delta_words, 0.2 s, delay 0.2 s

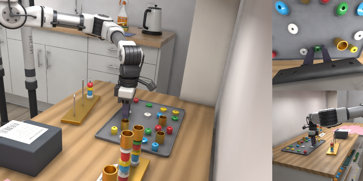R 1 416 784, 0 100 0, -14 1 -99, 26. Base. Camera 436, 3 37 93, 100 -9 0

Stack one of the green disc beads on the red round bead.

R up 12 tipaway 0 close 4 B500500500
